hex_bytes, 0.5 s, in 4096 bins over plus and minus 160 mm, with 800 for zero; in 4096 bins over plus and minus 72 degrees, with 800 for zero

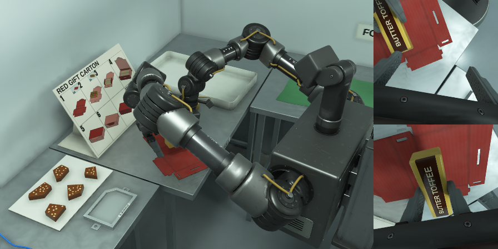R -24 934 1204, -18 98 -11, 52 0 -85, 38. L -91 894 1109, 35 94 -2, -6 0 -100, 110. Base. Camera 1023, 0 59 81, 100 1 0

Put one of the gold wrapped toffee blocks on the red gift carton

800800800800800800BF0667788A0D9498584D3000800800800
